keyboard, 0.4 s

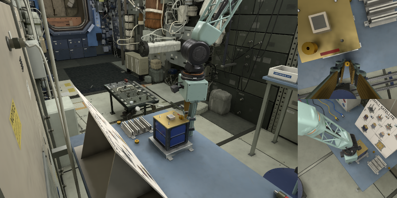R 165 478 719, 0 100 0, -14 0 99, 16. Camera 1327, -1 42 91, 100 1 0

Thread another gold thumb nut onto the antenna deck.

> a3 r35 s1 q7 x5
